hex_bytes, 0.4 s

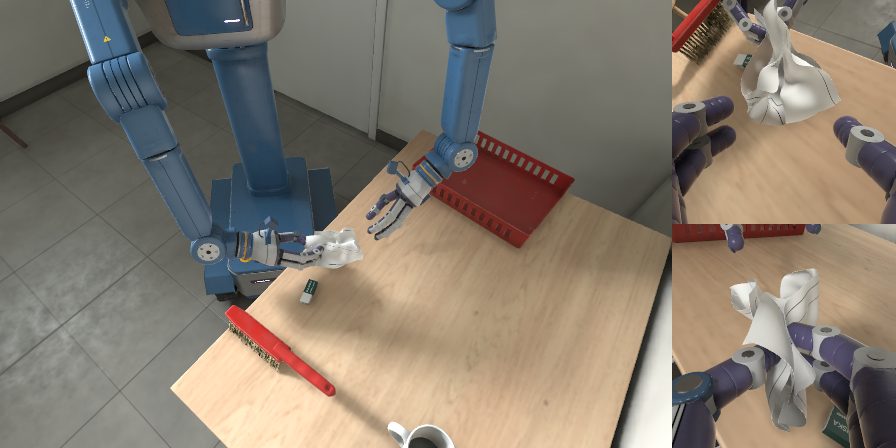R -61 734 484, 93 35 14, 22 -19 -96, 1, tips 0 -9 144, 12 8 146, -12 9 146. L 76 695 533, -72 60 -35, -6 45 89, 68, tips 0 44 146, 12 -42 147, -12 -42 147. Camera 799, -1 80 61, 100 2 0

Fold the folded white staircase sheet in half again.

8988227C0800800800FFF8008008008008008008008008007B87CA9387DC8EE909466800800800800800800800800800
